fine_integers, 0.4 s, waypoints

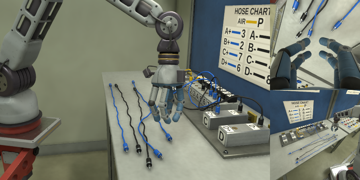R 172 -588 110, -22 -2 -98, 83 -53 -18, 19, tips 18 -18 147, 18 18 146, -18 18 146, -18 -17 146. Base. Camera -469 -620 402, 93 18 -32, 19 -98 0
17228,-58807,10987,-26573,-14683,3116,1938,1821,-1786,14685,1842,1752,14646,-1842,1752,14639,-1842,-1735,14630,0,0,0

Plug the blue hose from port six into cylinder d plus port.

12264,-58329,7059,-30045,-9570,51,1979,1823,-1804,14692,1842,1779,14655,-1842,1805,14642,-1842,-1797,14649,2,1,0
